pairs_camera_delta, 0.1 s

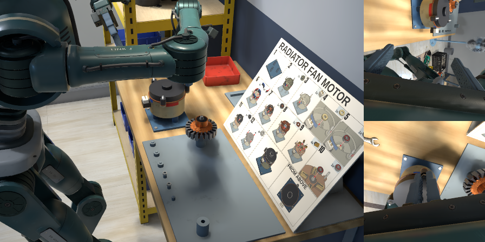R 15 -118 1193, -1 82 57, 72 40 -57, 9. L -206 -257 1290, 40 89 -23, -4 -23 -97, 110. Base. Camera 711, 1 -82 -57

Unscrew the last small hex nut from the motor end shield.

R: rotation rx=+0.1 ry=-8.2 rz=-5.7 grip=-3 | L: position x=+0 y=+0 z=+0 | base forward=+0 left=+0 turn_left=+0.0
